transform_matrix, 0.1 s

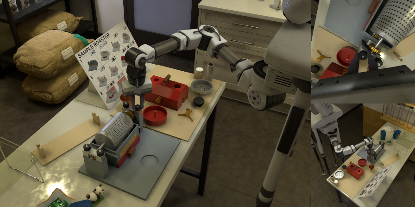R 681 199 149, 1 1 -100, 62 78 1, 24. Base. Camera 73 991 947, 43 -66 -62, -84 -55 0
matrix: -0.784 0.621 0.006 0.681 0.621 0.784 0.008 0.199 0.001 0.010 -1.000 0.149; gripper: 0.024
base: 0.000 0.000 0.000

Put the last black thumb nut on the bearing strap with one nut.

matrix: -0.385 0.923 -0.002 0.681 0.923 0.385 0.010 0.199 0.010 0.002 -1.000 0.147; gripper: 0.000
